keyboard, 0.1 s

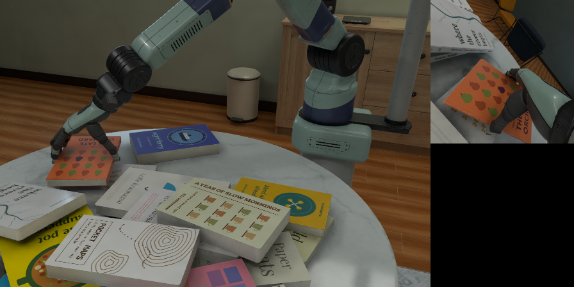R -292 451 835, 0 100 0, -100 0 -6, 96, tips 15 -23 118, 21 112 120, 4 111 124, -12 112 119, -28 103 103. Camera 505, 0 44 90, 100 -1 0

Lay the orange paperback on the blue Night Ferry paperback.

> d1 r4 w1 ring 0 -1 0
